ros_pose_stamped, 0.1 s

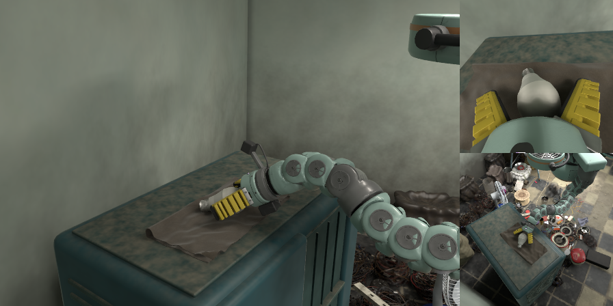R 504 -525 31, 55 -66 -50, -77 -64 -1, 87. Camera 867 180 427, -44 -83 -34, -88 47 0
pose: {position: {x: 0.5037, y: -0.5254, z: 0.0309}, orientation: {x: 0.783, y: -0.372, z: 0.452, w: 0.209}}
gripper: {position: 0.0870}

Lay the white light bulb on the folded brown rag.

pose: {position: {x: 0.5039, y: -0.5254, z: 0.0310}, orientation: {x: 0.784, y: -0.372, z: 0.452, w: 0.209}}
gripper: {position: 0.0872}
